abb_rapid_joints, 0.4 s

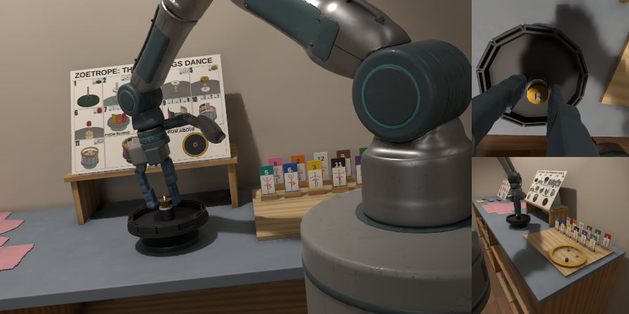R joints -45 53 80 -7 54 -126, 484 424 842, -1 -16 -99, -6 -99 16, 38. Torso joints 179. Base. Camera -696 223 1213, 97 4 -23, 1 -99 -11
MoveAbsJ [-45.5,53.0,80.3,-7.5,53.8,-126.4], vmax, fine, tool0;
g_MoveTo 37.9;
Set_torso [179.2];
Set_base [0.0,0.0,0.0];

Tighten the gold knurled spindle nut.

MoveAbsJ [-45.9,52.9,80.4,-8.6,53.1,-130.8], vmax, fine, tool0;
g_MoveTo 21.9;
Set_base [0.1,0.1,0.0];
